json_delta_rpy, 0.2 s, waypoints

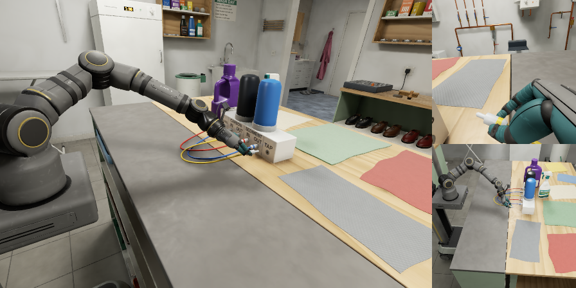R 625 -136 922, 73 -23 -65, -30 -96 1, 3, tips 14 29 104, 13 51 104, 5 38 52. Base. Camera 168 -606 1248, 52 74 -42, 83 -55 5

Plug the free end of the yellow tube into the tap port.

{"arm": {"position": {"x": 22.3, "y": 10.7, "z": -9.2}, "rotation": {"roll": 0.2, "pitch": -0.4, "yaw": 9.5}, "grip": 0.00, "thumb": {"thumb_x": 1.0, "thumb_y": 16.0, "thumb_z": -6.0}, "index": {"index_x": 3.0, "index_y": -15.0, "index_z": -6.0}, "middle": {"middle_x": 0.0, "middle_y": 0.0, "middle_z": -0.1}}, "base": {"forward": 0.0, "left": -0.1, "turn_left": 0.0}}
